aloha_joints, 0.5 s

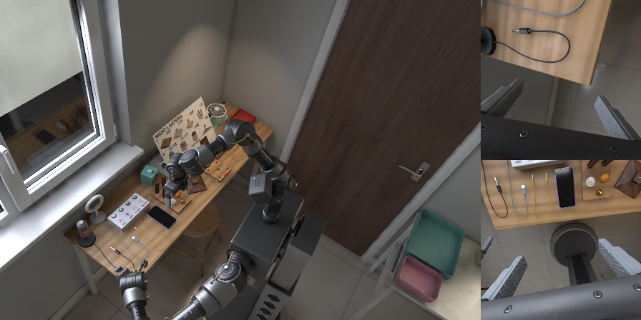R joints 142 -10 -114 84 -60 54 -172, 454 53 355, 0 0 -100, 0 -100 0, 110. L joints 62 72 -65 124 -64 -21 32, 488 384 70, 47 -18 -87, -86 13 -49, 110. Torso joints 634. Base. Camera -43 867 1744, 19 -63 -76, -88 -46 15
[1.078, 1.263, -1.142, 2.164, -1.125, -0.373, 0.561, 1.00, 2.481, -0.167, -1.993, 1.473, -1.047, 0.946, -3.010, 1.00, 0.634, 0.000, 0.000, 0.000]

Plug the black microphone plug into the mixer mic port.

[1.402, 0.913, -1.542, 2.193, -1.143, -0.749, -0.013, 1.00, 2.478, -0.166, -1.991, 1.476, -1.047, 0.941, -3.007, 1.00, 0.635, 0.000, 0.000, 0.000]
